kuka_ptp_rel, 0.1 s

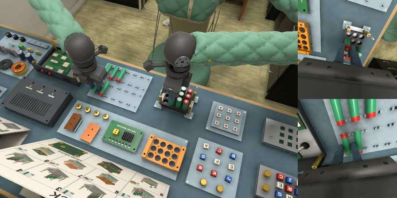R joints 107 40 -108 103 -79 80 -121, 782 -153 16, -1 1 -100, -1 100 1, 23. L joints 100 42 -91 107 98 -93 155, 747 144 89, 0 0 -100, -100 -1 0, 17. Torso joints 453. Base. Camera 1134 222 698, -47 -21 -86, -38 93 -1

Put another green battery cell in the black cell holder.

L: GRIP(0.0)
